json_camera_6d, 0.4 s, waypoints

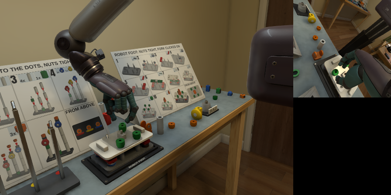R -73 56 565, 6 95 31, 96 3 -27, 29, tips 15 25 124, 24 69 126, 7 69 125, -10 40 66, -22 39 60. Base. Camera 329, -6 -95 -31
{"arm": {"position": [-0.073, 0.056, 0.565], "rotation": [0.264, -0.319, 0.910, 0.963, 0.026, -0.270], "gripper": 0.029, "thumb": [0.015, 0.025, 0.124], "index": [0.024, 0.069, 0.126], "middle": [0.007, 0.069, 0.125], "ring": [-0.010, 0.040, 0.066], "little": [-0.022, 0.039, 0.060]}, "base": [0.000, 0.000, 0.000]}

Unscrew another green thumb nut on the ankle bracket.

{"arm": {"position": [-0.073, 0.081, 0.574], "rotation": [0.355, -0.312, 0.881, 0.933, 0.063, -0.354], "gripper": 0.030, "thumb": [0.015, 0.025, 0.124], "index": [0.024, 0.069, 0.126], "middle": [0.007, 0.069, 0.125], "ring": [-0.010, 0.040, 0.065], "little": [-0.021, 0.039, 0.060]}, "base": [0.000, 0.000, 0.000]}
